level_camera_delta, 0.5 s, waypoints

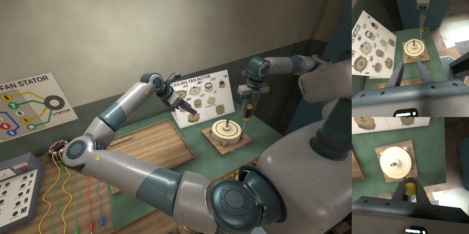R 327 575 688, 0 100 1, 100 0 10, 29. L 33 498 659, 59 76 28, 43 0 -90, 46. Base. Camera 775, -5 63 77, 100 8 0

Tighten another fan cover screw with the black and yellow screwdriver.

R501507500500442499471 L500500500 B500500500
